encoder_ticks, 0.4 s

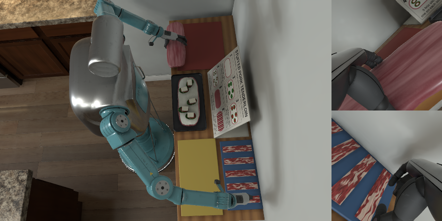R joints 46 57 -62 51 87 -29 -11, 522 -544 916, 0 0 -100, 100 -7 0, 27, tips 16 17 106, 16 76 108, 6 43 74. L joints -36 61 -3 102 -3 -4 59, 336 425 892, 28 -7 -96, -95 15 -29, 96, tips 16 21 118, 22 -111 121, 2 -106 122. Torso joints 452. Base. Camera 288 -636 2367, -4 39 -92, 99 -11 -9
2575,2697,1345,2625,3033,1714,1918,27,16,17,106,16,76,108,6,43,74,1640,2746,2011,3212,2018,2001,2719,96,16,21,118,22,-111,121,2,-106,122,452,0,0,2048

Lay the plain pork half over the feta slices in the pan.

2573,2698,1346,2626,3034,1715,1918,27,16,17,106,16,76,108,6,43,74,1776,2859,1864,3313,2128,1849,2756,96,14,16,119,22,-108,122,3,-94,122,452,0,0,2048
